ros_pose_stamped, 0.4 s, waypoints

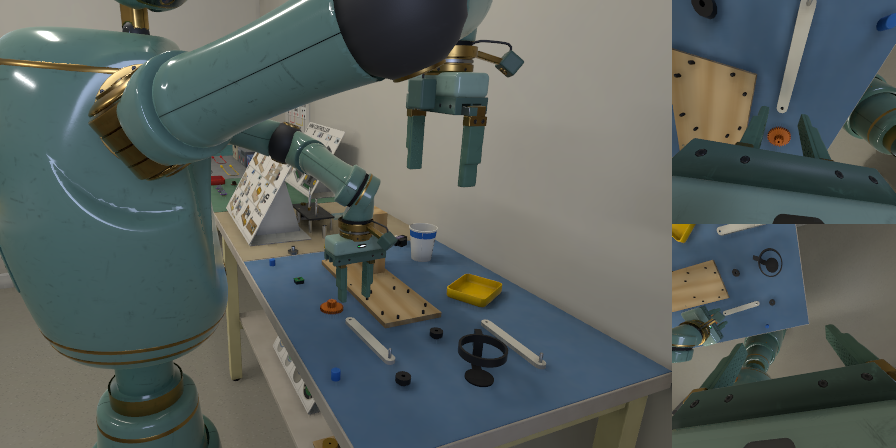R 392 -286 369, 0 0 -100, 0 -100 0, 110. L 394 -36 74, 0 0 -100, -100 -6 0, 42. Base. Camera 23 -808 486, 37 88 -30, 92 -39 2
right_pose: {position: {x: 0.3918, y: -0.2862, z: 0.3694}, orientation: {x: 1.000, y: 0.000, z: 0.001, w: 0.000}}
right_gripper: {position: 0.1100}
left_pose: {position: {x: 0.3941, y: -0.0359, z: 0.0743}, orientation: {x: -0.727, y: 0.687, z: -0.001, w: 0.001}}
left_gripper: {position: 0.0420}
base: {forward: 0.0000, left: 0.0000, turn_left: 0.000}

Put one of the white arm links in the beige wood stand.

right_pose: {position: {x: 0.3919, y: -0.2863, z: 0.3693}, orientation: {x: 1.000, y: 0.000, z: 0.001, w: 0.000}}
left_pose: {position: {x: 0.3948, y: -0.0344, z: 0.0133}, orientation: {x: -0.727, y: 0.686, z: -0.002, w: 0.000}}
base: {forward: 0.0000, left: -0.0002, turn_left: 0.000}
